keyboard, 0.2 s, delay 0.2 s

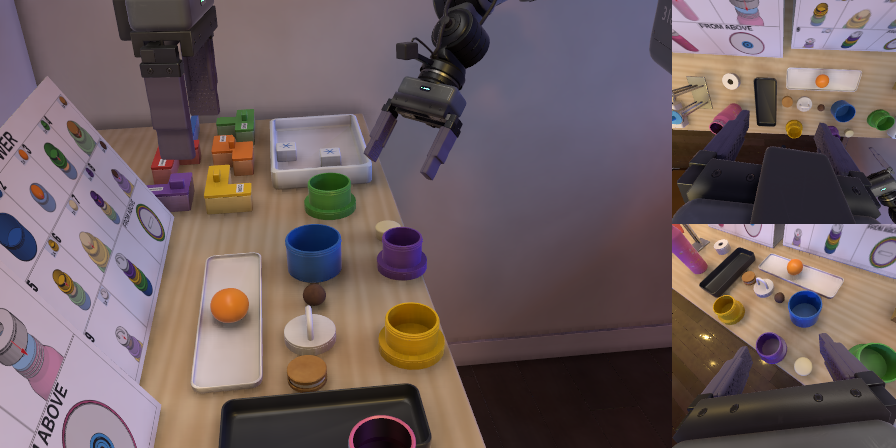R 83 410 890, -47 71 -53, -75 0 67, 94. L -139 216 564, 0 100 0, 5 0 100, 94. Base. Camera 557, -2 50 86, 100 3 0

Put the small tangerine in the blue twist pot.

B 7 -36 -5.8
